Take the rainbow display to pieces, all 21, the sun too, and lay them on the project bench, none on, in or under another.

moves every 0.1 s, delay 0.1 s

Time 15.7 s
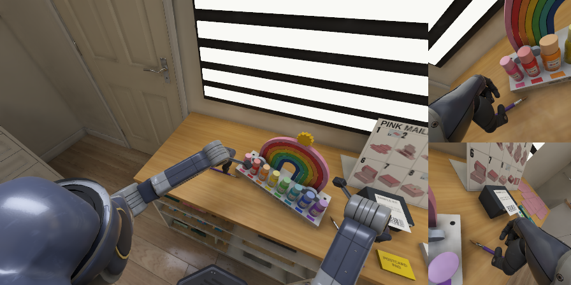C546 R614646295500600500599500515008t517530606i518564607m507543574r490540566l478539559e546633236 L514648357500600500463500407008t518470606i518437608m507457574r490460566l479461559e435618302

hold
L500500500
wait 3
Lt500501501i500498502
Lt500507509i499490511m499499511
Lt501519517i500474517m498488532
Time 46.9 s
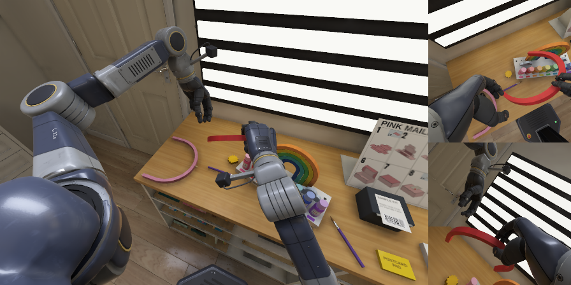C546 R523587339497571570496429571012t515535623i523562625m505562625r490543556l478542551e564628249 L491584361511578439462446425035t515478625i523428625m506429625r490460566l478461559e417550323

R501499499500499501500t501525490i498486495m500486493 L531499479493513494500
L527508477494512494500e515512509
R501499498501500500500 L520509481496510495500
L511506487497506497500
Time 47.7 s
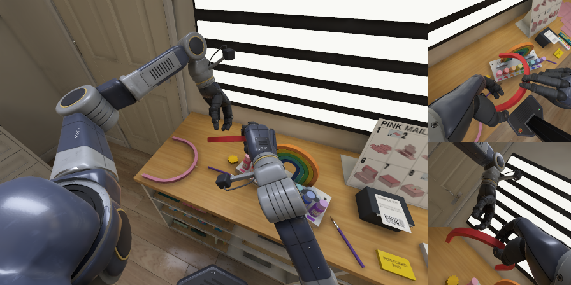C546 R523587339496571571496429571012t515535624i523562625m506562625r490543556l478542551e564629248 L505585352504570429441444442035t515478625i523428625m506429625r490460566l479461559e426555329

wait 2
L502500498
hold
L501499498
hold
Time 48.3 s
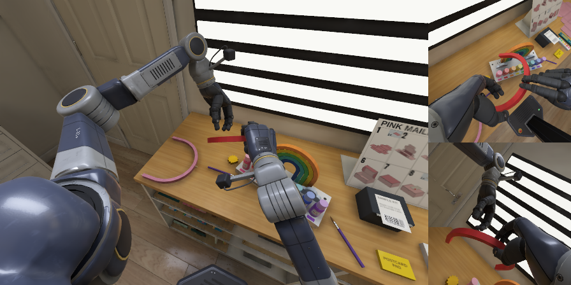C546 R523587339496571571496429571012t515535624i523562625m506562625r490543556l478542551e564628248 L505585352504570429441444441035t515478625i523428625m506429625r490460566l479461559e426555329

hold
L500506492
L501513485t500494500i500504500m500504500
L501516483t500487500i500512500m500512500
L501514484499500500500t500487500i500512500m500512500
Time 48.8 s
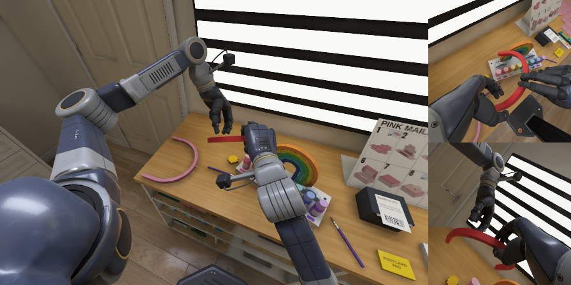C546 R523587339496571571496429571012t515535624i523562625m506562625r490543556l478542551e564628248 L505588349504570429441444441033t515477625i523429625m506429625r490460566l479461559e424557328

L501508489t500495499i500503499m500502499
L500502496t501483494i499508497m499508496r500500498l500500499
Rt503523491i499489496m499486494 Lt503472488i498513495m499513494r500500497l501500497
Lt505465482i497519492m499519491r500500497
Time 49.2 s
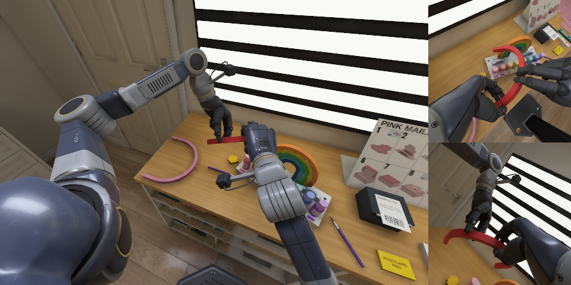C546 R523587339496571571496429571012t514535623i523561625m506562625r490543556l478542551e564628248 L505592345504570428441443442012t515465624i523439625m506438625r490460566l478461559e422560327

Lt505465482i497519492r500500497l501499497
Lr500500497
Lr500500497l500500498
Li497518493r500500497l500500498
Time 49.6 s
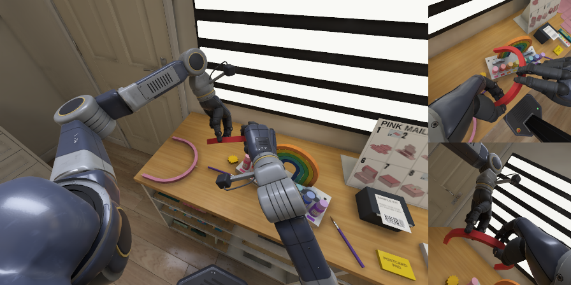C546 R523588339496571571496429571012t514534624i524561625m505562625r490543556l478542551e564628248 L505592345504570428441444442009t515464623i523440625m507440624r490460562l479460555e422560327

Rt502522491i498490496 Lt504468484i497517493m498517492l500500498
Lt504469485m498516492r500499497l500499498
Lt504470486i498516494l500499498
Lt504471486
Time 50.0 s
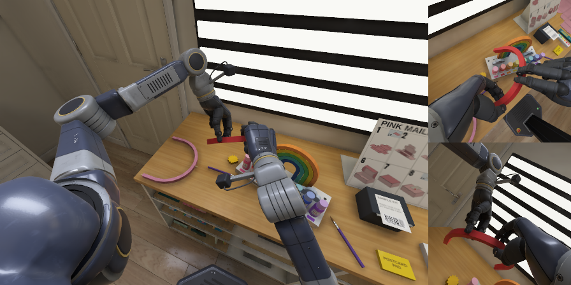C546 R523588339496571571496429571012t514534624i523562625m505562625r490543556l478542551e564628248 L505592345504570428441444442009t515464624i523440625m506439625r490460558l479460553e422560327

Rt502518493i499492497m500489495 Lt504472487i498515494m499515493r499499499l500499499
Rt501506498i500497499m500496498
R501498498t500499500i500501500m500501500
Rt500498500i500502500m500502500 Lt504473488m500514493r500498499
R501498497t500497500i500503500m500503500
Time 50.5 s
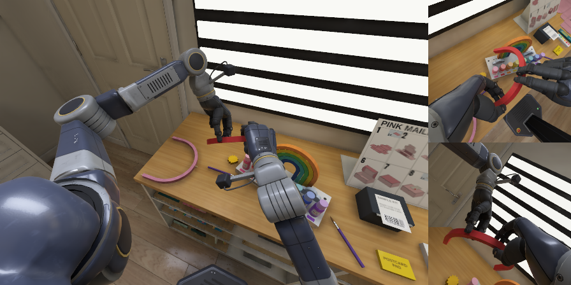C546 R523587339496571571496429571015t514533624i523562625m505563625r490543556l478542551e564628248 L505592345504570428441444442009t515464624i524440625m506439625r490459557l478458551e422560327

R500493492t500497500i500504500m500504500
R501486486499500500500t500491500i500507500m500507500r500498503l500498504 L501500499t503474488
R503478479495500503500r500499503l500499503 L501505504502501500500e501499501
R508475475491501505500t501495500m501503500r500498507l501498506 L500512512503501499500e503502502
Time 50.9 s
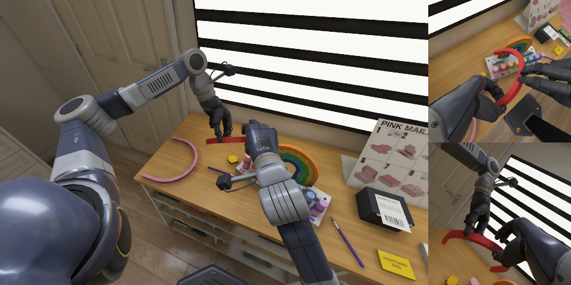C546 R524584337496571570496429571025t514528624i523567625m505568625r490543557l478541551e564628250 L505592345504570428441443442009t516464623i524439625m507440625r490457556l478458551e422560327

R522480477491501505500m501501500r500500504l501500503e510485524 L500521523506503499500t503473488m498515493e506508503
R535488482492500504500r500500504l500500503 L500527531509504498500e509511504
R538493489489500506500r500500502l500500502 L501527531510505498500e508510503
R534496493485500508500r500500502 L501523529511506498500
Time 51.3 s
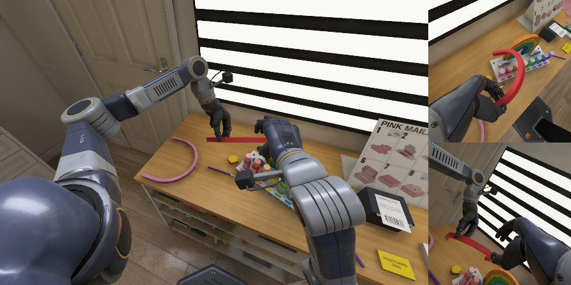C546 R532577327492578561501438579033t515523624i523571625m506571625r490542563l478540557e568622259 L505601355502575434438449440009t516464624i523439625m505440625r490457556l478458551e425563328

R532497494484501509500 L500521530514507498500
R534498494484501509500r500499501l500500501 L500523532516507497500
R537498494483501509500r500499501 L500525535516507497500
R541498494483501509500 L501526537516508497500e510511502
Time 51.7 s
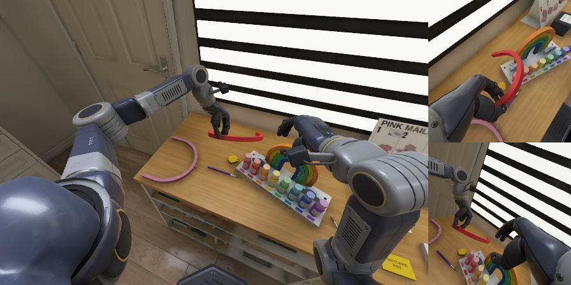C546 R547576325481589542509459591033t515523624i523571625m506571625r490541565l478540558e574615267 L505612369498586449431463438009t516464624i523439625m505440625r490457556l478458551e428567329

R544499494484500510500l501499501e531481502 L501527537516508497500e511511502
R546500494484500510500r500500501e547479491 L501527536516508497500t501473488i498516494e510514501
R548500494483501509500e553476484 L500525532517508497500
R547501493483501509500e550475479 L500524529517508497500
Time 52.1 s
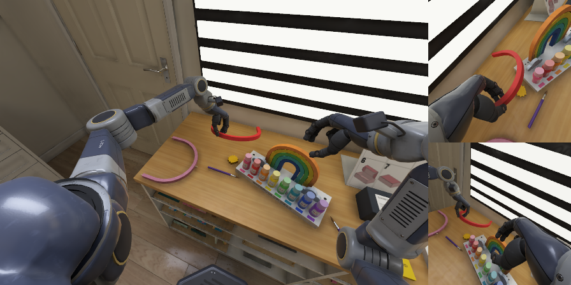C546 R565576322469593519513485598033t515523624i523571625m506571625r490540566l479539560e587606268 L504624387497596471422479441009t516464624i524439625m505440625r490457556l478458551e432572330

R543501494484501509500e543476477 L500525527514506497500
R540502495484501509500e537475479 L500528524511505497500
R536502495484500509500e531474481 L500534517510505497500
R533502495484500509500e526473483 L499539508510505498500
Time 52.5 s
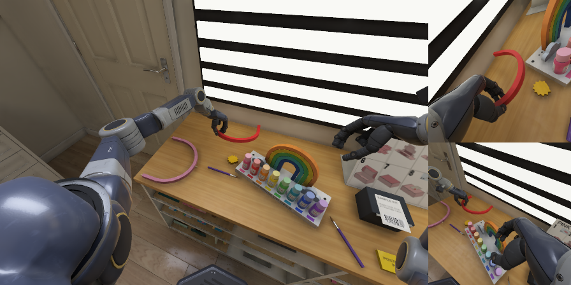C546 R583577320457590495515512598033t515523624i523571625m506571625r490540566l479539560e607595260 L504636400498600491416494446009t515464624i524439625m505440625r490457556l478458551e436580330

R530503496485501509500e522473485 L499537502507503498500t502474489
R528504495486501508500e519474486 L499532499
R529508491488501507500e515480486 L500526498
R527514488491501505500e511489485 L500520499t501480492i498511496m500511495
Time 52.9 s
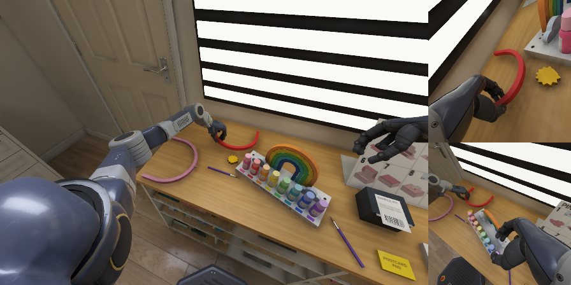C546 R597578317445580475512537592033t515523624i523571625m506571625r490540566l479539560e617584253 L504653403500600500413500450009t515464624i524440625m505440625r490457556l478458551e439589327

R512517489492501504500e507496487 L501511499t500493498i499504499m500504499
R495515491493500504500e503501493 L500504498t500501500i500499500m500499500
R491509495495500502500 L499502498t500501500i500497500m500497500
Lt500502500i500496500m500496500
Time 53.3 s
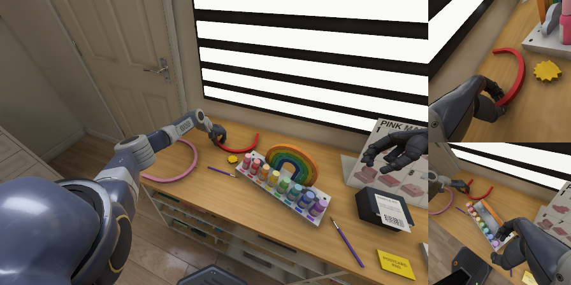C546 R602584313439572466509550586033t515523624i523571625m506571625r490540566l479539560e620582247 L504658403501600501413501450012t514466624i524439625m505440625r490457556l478458551e441591327

R499500500500500500500 Lt500503500i500496500m500496500
Lt500508500i500495500m500495500r500502504l500501501
Lt500509500i500497500m501497500r500501503l501502505
L499499498t501511500i500497500m501497500r500502507l500501504
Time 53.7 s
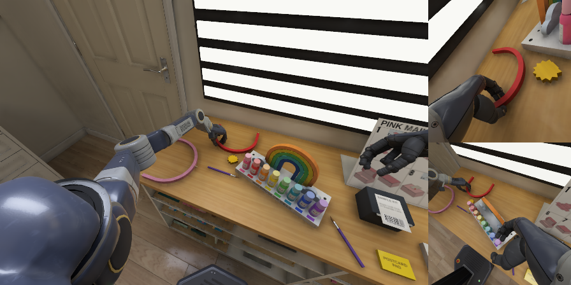C546 R601585313439571464509551585033t515523624i523571625m506571625r490540566l479539560e620582247 L504658403501600500413501450019t515468623i524434625m505434625r490458557l478459551e441591327

L499492498t501511501i500496501m501497501r500500504l500501503
L499482499t501508501i500496500m500497500r500500504l500500502
L499472499500499500500t500501501i500498500m500498500r500500502
L501466497t500497500r500500502l501500502
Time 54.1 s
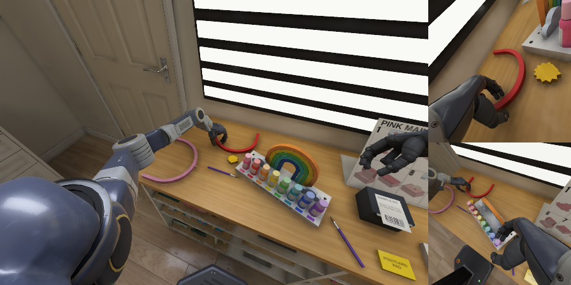C546 R601585313439571464509551585033t515523624i523571625m506571625r490540566l479539560e620582247 L504655403501600500413501450035t516481624i524430626m506430625r490459563l478460556e440590327

L512463490500498500500t499496500r500500502
L524463482500498500500l500500502e494481505
L532466476500497500500r500501501e499479507
L535469474500496500500t500499500
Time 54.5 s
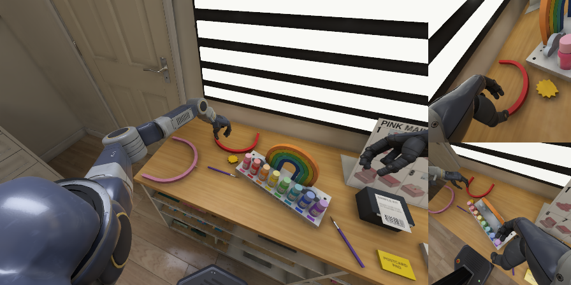C546 R601585313439571464509551585033t515523624i523571625m506571625r490540566l479539560e620582247 L509640399500600501415501448033t515478624i524429625m506430625r490459565l479460558e435583328

L537472473500495500500l501501501
L537473473499495500500
L538474472499495500500e519481509
L538475472500495500500e520480508
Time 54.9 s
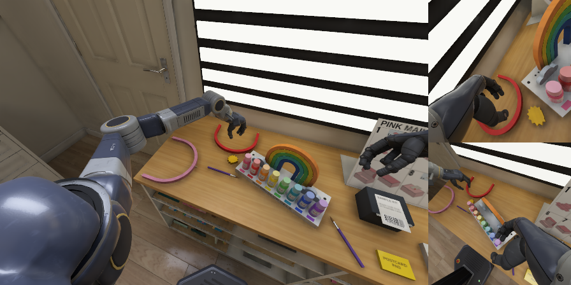C546 R601585313439571464509551585033t515523624i523571625m506571625r490540566l479539560e620582247 L525628388500600500418500442032t515477624i524429625m506430625r490460566l479461560e438576331

L538475472500496500500e523480507
L538475471499496500500
L538475472500496500500
L538476472500495500500
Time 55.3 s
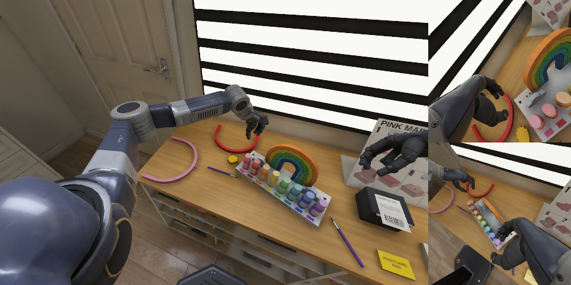C546 R601585313439571464509551586033t515523624i523571625m506571625r490540566l479539560e620582247 L542617377500600500423500437032t515477624i524429625m506430625r490460566l479461560e447567335

Re500499501 L538477472500495500500e536483501
L539477471500495500500e538482499
L539478471500495500500e542485496
L539480471500494500500e542487493
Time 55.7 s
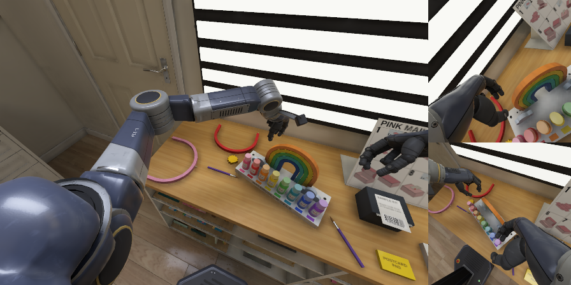C546 R601585313439571464509551586033t515523624i523571625m506571625r490540566l479539560e620582247 L560607365499600500427500431032t515477624i524429625m506430625r490460566l479461560e462560335

L537487473500495500500e540490490
L533497475e536495490
L519509485500499500500
L505515495500498499500
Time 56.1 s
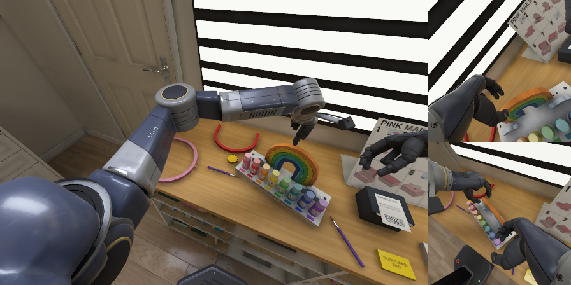C546 R601586313439571464509551585033t515523624i523571625m506571625r490540566l479539560e620582247 L576602354499600500432499427032t515477624i524429625m506430625r490460566l479461560e479556332

L497514499
hold
hold
hold
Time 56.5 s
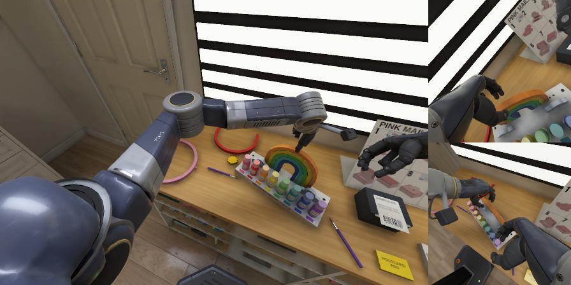C546 R601587313439571464509551586033t515523624i523571625m506571625r490540566l479539560e620583246 L578608352500600500433499425032t515477624i524429625m506430625r490460566l479461560e481559331

hold
L499499500
L498503500
L498509500
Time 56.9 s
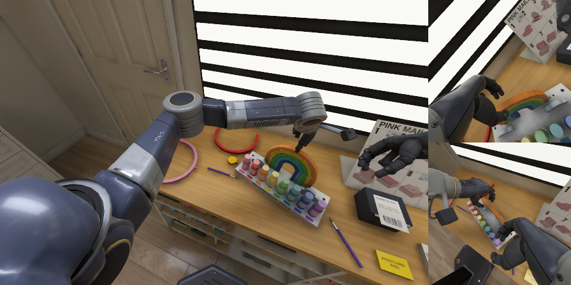C546 R601587313439571464509551586033t515523624i523571625m506571625r490540566l479539560e620583246 L578608352500600500433499425032t515477624i524429625m506430625r490460566l479461560e480559332

L498514500t500492500i500508500m500508500
L499516500t500489500i500512500m500511500
L499512499t500495499i500502499m500502499
Lt502483495i499507498m500507497r500500498l500499498
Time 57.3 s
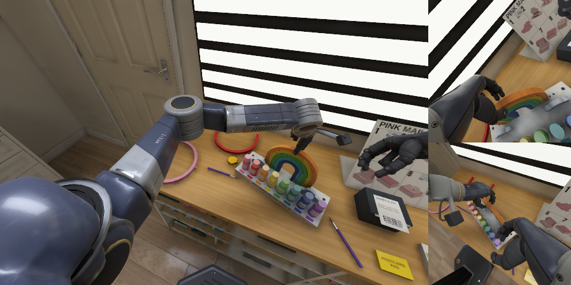C546 R601587313439571464509551586033t515523624i523571625m506571625r490540566l479539560e620583246 L578614353500600499433499425019t515471625i524436626m506436625r490460566l479461560e480562331

Lt503470488i498514495m500514494r500500497l500500497
L498499500t505464482i497520493m499519492r500500497l501500497
Lr500500497l501500497
Lr500500497
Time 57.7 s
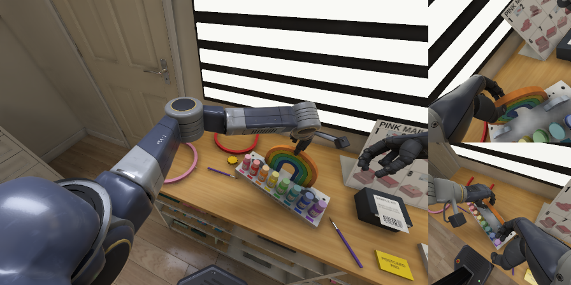C546 R601587313439571464509551586033t515523624i523571625m506571625r490540566l479539560e620583246 L578615353500600500433500426012t515465623i524438625m507438625r490460563l479461557e480563331

Lt504467484i497518493r500500497l500500498
Lt504470486i498517494m500516493r500500497l500500498
Lt503472487i498515494m500515493l500499498
Lt503474489i498514495m500514494r500499497l500499498
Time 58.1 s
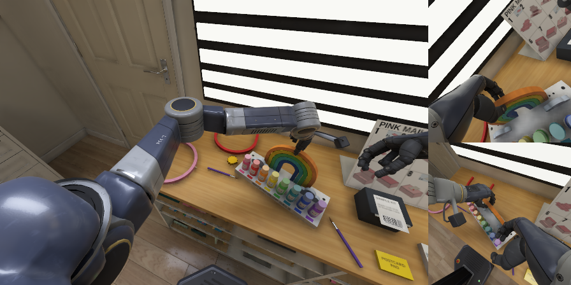C546 R601587313439571464509551586033t515523624i523571625m506571625r490540566l479539560e620583246 L578615353500600500433500426012t515465623i524438625m506438625r490460560l479461554e480563332

Lt502476490i497513495m499513494
L497499500t502478491i498511496m499512495l500499499
Lt502479492m499511495r499499499l500499499
hold
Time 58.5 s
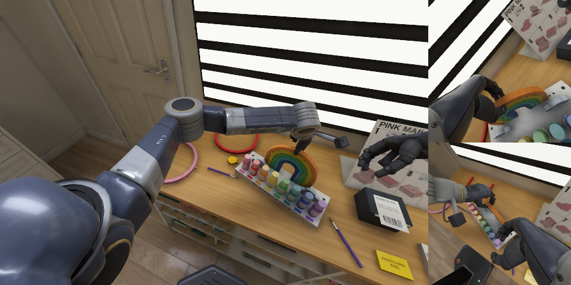C546 R601587313439571464509551586033t515523624i523571625m506571625r490540566l479539560e620583247 L578615353500600500433500426012t515465624i523438625m506438625r490459557l479460552e480563332

Lr500499499l500499499
L498500500t502477491m500512495r500498499
L498499500
L498493500
L498485500501500500500
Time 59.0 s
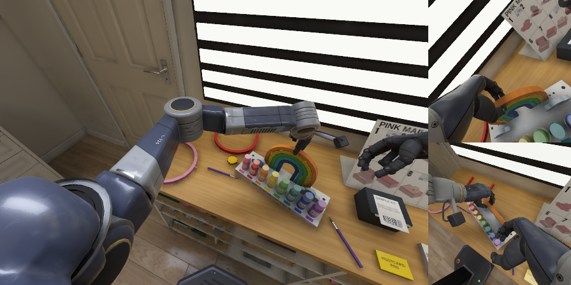C546 R601587313439571464509551586033t515523624i523571625m506571625r490540566l479539560e620583247 L577615353500600500433499426012t515466624i523438625m506438625r490457556l478458551e480563332

L499478498503500498500
L499475498504500496500
L498474498508500493500
L496475498511500490500
